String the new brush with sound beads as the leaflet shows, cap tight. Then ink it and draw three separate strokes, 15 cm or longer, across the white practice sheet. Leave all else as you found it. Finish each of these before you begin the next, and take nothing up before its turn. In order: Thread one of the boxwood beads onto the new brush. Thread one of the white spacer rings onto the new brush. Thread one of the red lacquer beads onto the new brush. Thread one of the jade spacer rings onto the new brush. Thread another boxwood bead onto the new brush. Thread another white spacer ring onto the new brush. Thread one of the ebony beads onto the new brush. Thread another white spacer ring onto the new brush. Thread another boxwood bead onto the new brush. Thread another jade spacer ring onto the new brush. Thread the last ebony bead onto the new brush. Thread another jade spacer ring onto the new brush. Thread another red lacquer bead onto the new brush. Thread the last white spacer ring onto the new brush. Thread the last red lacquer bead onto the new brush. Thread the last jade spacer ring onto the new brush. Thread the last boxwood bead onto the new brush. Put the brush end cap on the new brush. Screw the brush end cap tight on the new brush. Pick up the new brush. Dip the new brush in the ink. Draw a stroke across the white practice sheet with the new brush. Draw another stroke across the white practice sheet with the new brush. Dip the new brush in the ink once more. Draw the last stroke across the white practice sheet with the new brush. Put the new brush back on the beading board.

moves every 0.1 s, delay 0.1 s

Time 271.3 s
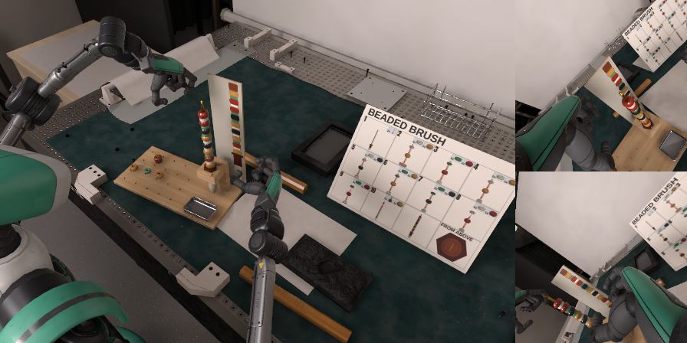C546 R494658408434500575575500566028t516517607i516577608m506544574r490540566l478539560e490674274 L445647450501600500422501438023t517479607i516425608m507457575r490460566l478461559e357644448

L475541511499504501500t500498499i501504499m500500498r500500499l500500499
L475542510499504501500t500498500i501504500m500499500r500499500l501500500
L474541510500504500500r500499500
L473541511500504500500m500500501r500500501l500500501e458521500
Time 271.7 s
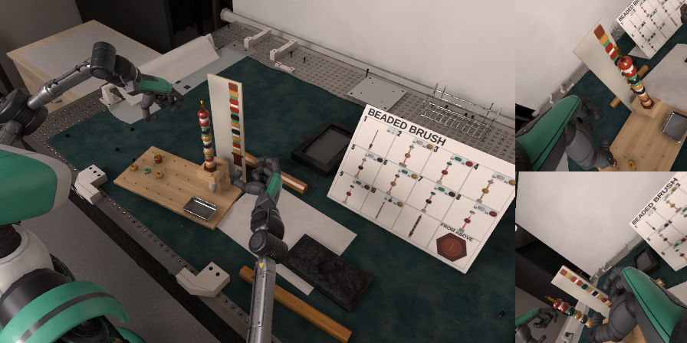C546 R494658408434500575575500566028t516517607i516577608m506544574r490540566l478539560e491674274 L435664455501600501418501442019t517477607i517429607m507456574r490459566l479461559e342655451

L472541512500504500500t500501500i500502500
L472542512499504501500t500499499i500504499m500500498r500500498l500500499
L473544511499503501500t500501500i499500500m499500500r500500499l500501500
L473542511500503500500t500499500
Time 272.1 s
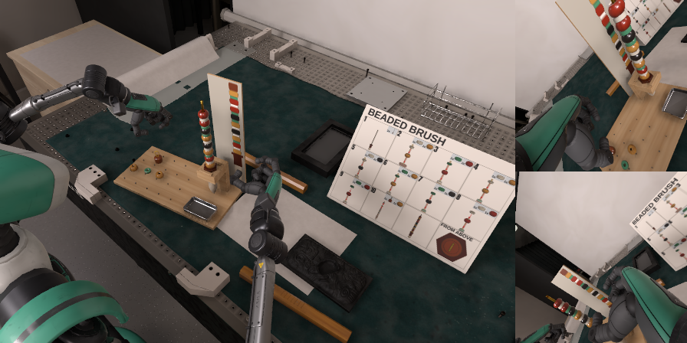C546 R494658407434500575575500566028t516517607i516577608m506544574r490540566l478539560e490673274 L425680459500600500416500446018t517477606i517432607m506456573r490460565l479461559e325663449

L473542511500504500500i500498501m500500501r500500501l500500501
L474543510500504500500
L477544510500504500500
L483544508500503500500
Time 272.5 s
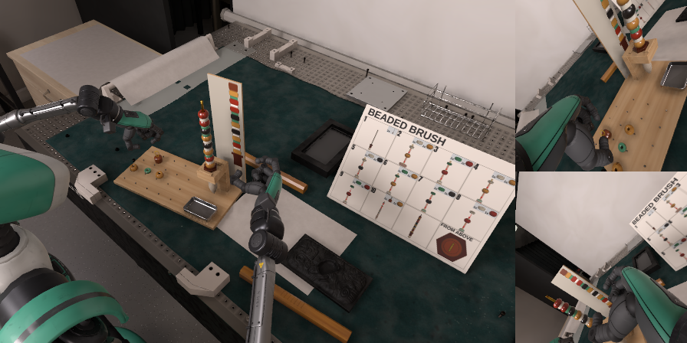C546 R493658407434500575575500566028t516517607i516577608m506544574r490540566l478539560e490673274 L413700464500600500413500451018t517476606i517430608m506456574r490460566l479461560e310666444

L488543506500502500500
L493538502
L497532500
L499522499
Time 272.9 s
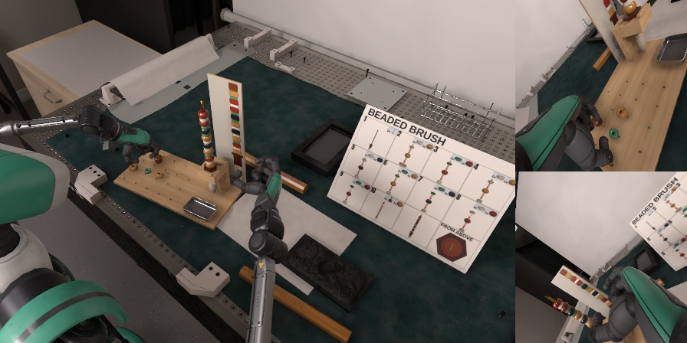C546 R494658408434500575575500566028t516517607i516577608m506544574r490540566l478539560e490673274 L411715465500600500412500452018t517476606i517430608m506456574r490460566l479461560e305668441

L500514500
L500507500
hold
hold
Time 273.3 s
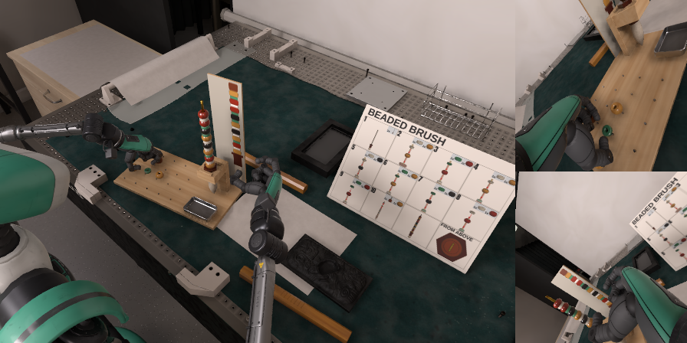C546 R494658408434500575575500566028t516517607i516577608m506544574r490540566l478539560e490673274 L411718465500600500412500452018t517476606i517430608m506456574r490460566l479461560e305669441

hold
L499505500
L499510500
L499513500
L500512500
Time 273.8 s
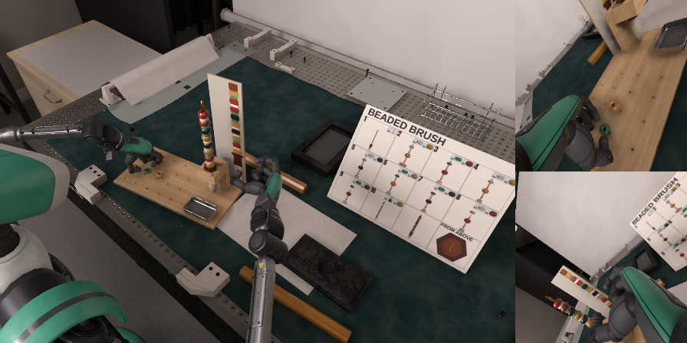C546 R494658408434500575575500566028t516517607i516577608m506544574r490540566l478539560e490673274 L411721465500600500412500452018t517476606i517430608m506456574r490460566l479461560e305670441

L500510500
L500507501
hold
L499502500
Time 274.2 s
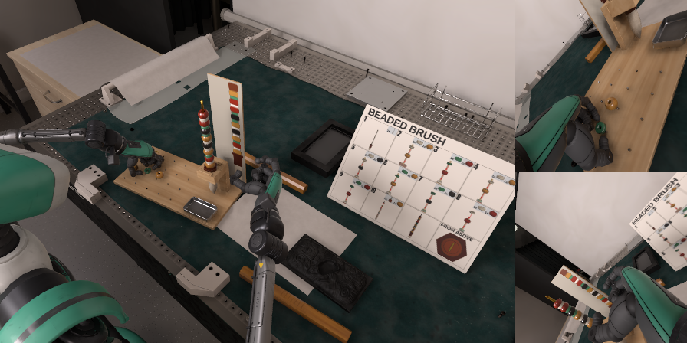C546 R494658407434500575575500566028t516517607i516577608m506544574r490540566l478539560e490673274 L411724465500600500412501452018t517476606i517430607m506456574r490460566l479461560e305671441

Li499499501
hold
Lt501497500i500502501
Lt501495500i500504501
hold
Li500504500
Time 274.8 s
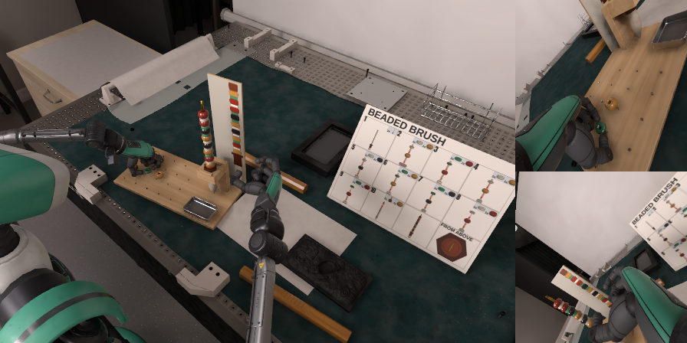C546 R494658407434500575575500566028t516517607i516577608m506544574r490540566l478539560e490673274 L411724465501600500412501452012t517472606i517433607m506456574r490460566l479461560e305671441

Li500504500
Lt500499500i500504500
Lt500498501i500504501
Lt500500501i500500501
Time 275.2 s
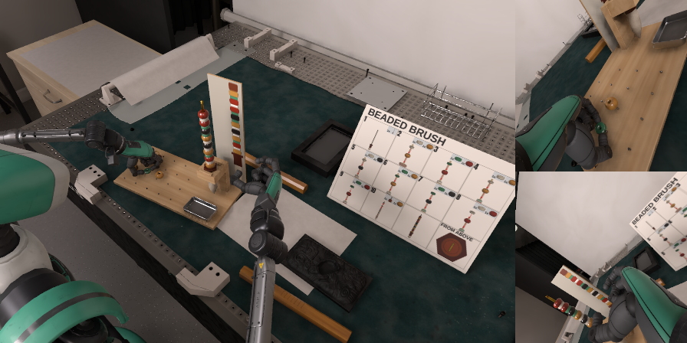C546 R494658407434500575575500566028t516517607i516577608m506544574r490540566l478539560e490673274 L411724465500600500412501452009t518471606i518437607m506456574r490460566l479461560e305671441

Lt500499499i500501499m500500499r500500499l500500499
Lt500498498i500503498m500500497r500500497l501500497
hold
Lt500497500m500500497r500500497l501500497
Lt500498500i500504500m500500497r500500497l500500497
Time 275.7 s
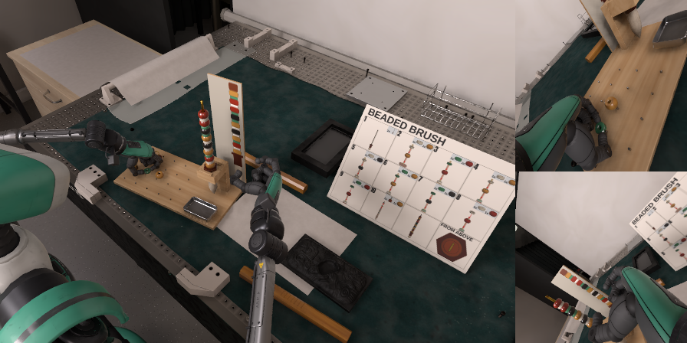C546 R494658407434500575575500566028t516517607i516577608m506544574r490540566l478539560e490673274 L411724465500600500412500452008t518470605i518437606m506456572r490460563l479461557e305671441

Lm500500497
L500497499m500500497r500500497l500500498
L500492499
L501485499t500497499m500500497r500499498l500499498
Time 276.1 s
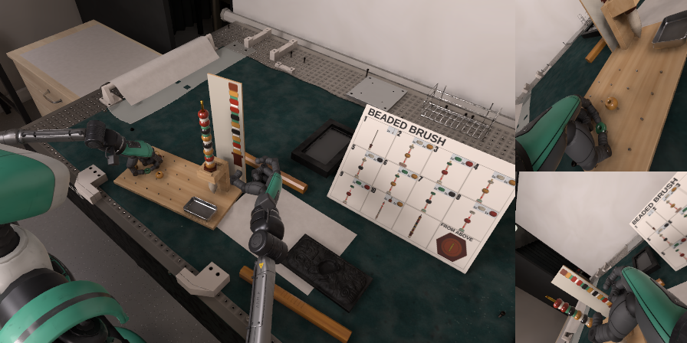C546 R494658408434500575575500566028t516517607i516577608m506544574r490540566l478539560e490673274 L411723465500600500412500452008t518469606i518437608m506456567r490460559l479461554e305671441

L501478499i501505498e501492502
L503471498
L505465497t500496498m500499499r500499499l500499499
L509459495499499500500
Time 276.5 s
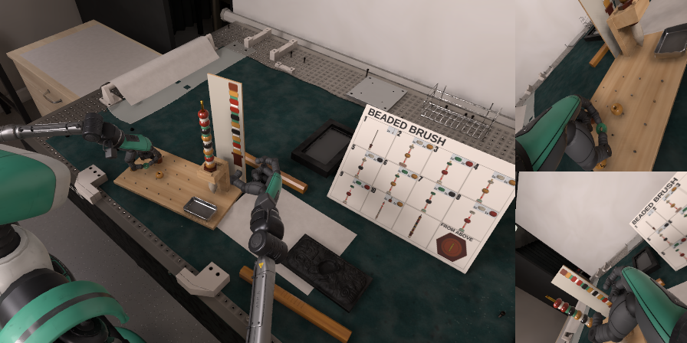C546 R494658408434500575575500566028t516517607i516577608m506544574r490540566l478539560e490674274 L412714464500600500412500452008t518470607i518438608m506456565r490459558l479460553e306668442

L512455494499497500500
L517453492500496500500
L520453489500496500500
L523452487500497501500
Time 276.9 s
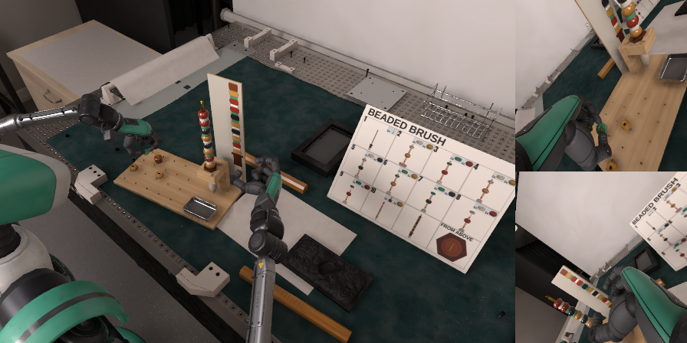C546 R494658407434500575575500566028t516517607i516577608m506544574r490540566l478539560e490674274 L417695461501600500414500449008t518469606i518437608m506455565r490458558l478459552e315666446

L524452488500497501500e537487513
L524452488500497500500
L523452488500496500500
L523454487500496500500
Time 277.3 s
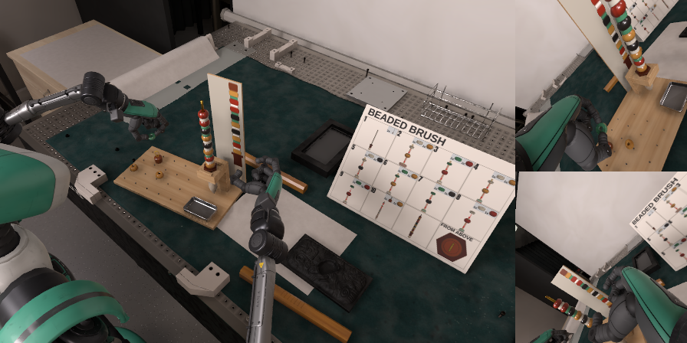C546 R494658408434500575575500566028t516517607i516577608m506544574r490540566l478539560e490673274 L427675456500600500417500445008t518469606i518437608m506455565r490458558l478459552e331660450

L524454488501497500500
L525456488501497500500
L525457488500496500500e538473497
L524457488500496500500e536469493
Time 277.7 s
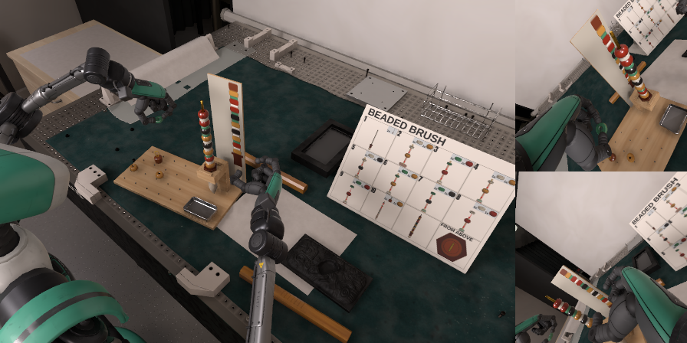C546 R494658408434500575575500566028t516517607i516577608m506544574r490540566l478539560e490673274 L437657451500600500420500441008t518469606i518437608m506455565r490458558l478459552e347651451

L524456488500497500500
L524455488501497499500
L524460487501496500500
L529472488500497500500
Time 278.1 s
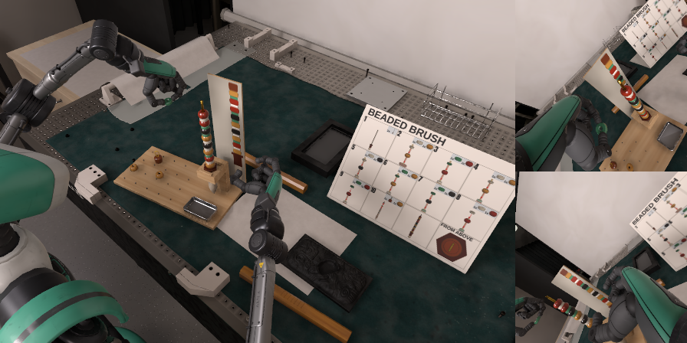C546 R494658407434500575575500566028t516517607i516577608m506544574r490540566l478539560e490673274 L447639446500600500423500436008t518469606i518437608m506455565r490458558l478459552e362638445

L535486488500498500500
L534498491
L530504493501499499500
L523505495
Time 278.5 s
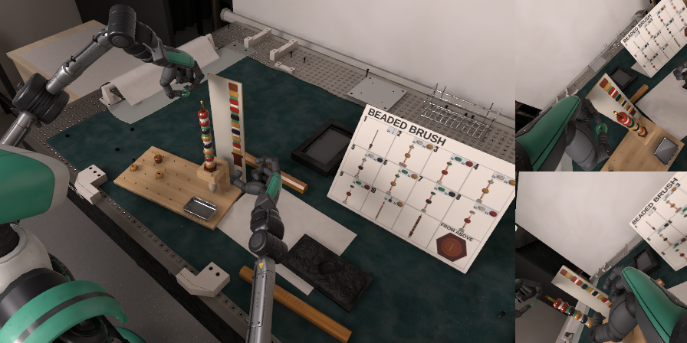C546 R494658407434500575575500566028t516517607i516577608m506544574r490540566l478539560e490673274 L460634442499600500425499434008t518469606i518437608m506455565r490458558l478459552e374634438

L517504496
L511501497
L506500498
hold
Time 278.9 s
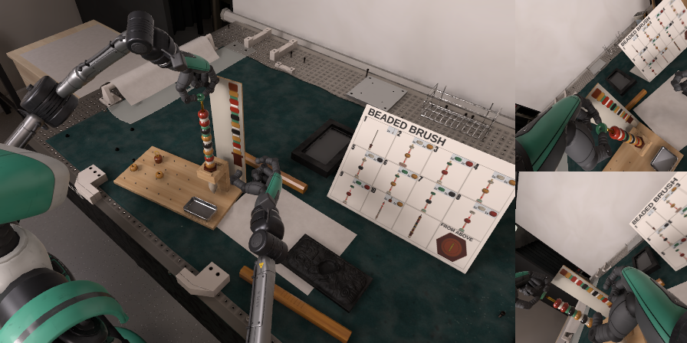C546 R494658407434500575575500566028t516517607i516577608m506544574r490540566l478539560e490673274 L467635440500600500425500434008t518469606i518437608m506455565r490458558l478459552e378634436

hold
hold
L499503499
L499506499
